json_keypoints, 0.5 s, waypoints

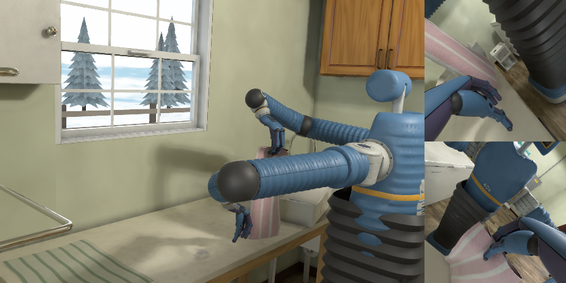R 419 168 403, 1 0 -100, -100 0 -1, 2, tips 15 33 144, 24 50 143, 7 50 144, -11 42 138. L 432 341 69, -1 0 -100, 0 100 0, 45, tips 15 -11 144, 23 -72 142, 6 -71 142, -11 -73 137. Camera -520 1585 703, 66 -73 -16, -73 -68 5
{"right": {"points": [418.5, 167.8, 522.8, 430.1, 167.9, 402.9, 408.4, 168.0, 402.8], "thumb": [15.3, 33.1, 143.7], "index": [23.7, 49.8, 143.2], "middle": [6.6, 49.7, 144.0], "ring": [-10.9, 41.8, 137.9]}, "left": {"points": [432.6, 341.0, 188.5, 431.9, 373.4, 68.5, 432.0, 308.3, 68.6], "thumb": [15.1, -11.2, 144.2], "index": [23.0, -71.5, 141.9], "middle": [5.7, -71.1, 142.3], "ring": [-10.8, -72.8, 137.0]}}

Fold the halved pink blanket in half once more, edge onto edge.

{"right": {"points": [366.8, 168.7, 530.8, 376.5, 168.2, 410.7, 356.5, 168.3, 410.8], "thumb": [15.3, 44.0, 142.9], "index": [22.1, 43.5, 140.4], "middle": [6.1, 43.9, 141.0], "ring": [-10.9, 41.6, 137.8]}, "left": {"points": [432.3, 341.0, 186.1, 431.4, 373.5, 66.0, 431.4, 308.0, 66.1], "thumb": [15.2, -10.9, 144.1], "index": [23.5, -71.8, 142.1], "middle": [5.7, -71.1, 142.4], "ring": [-10.8, -72.7, 137.0]}}
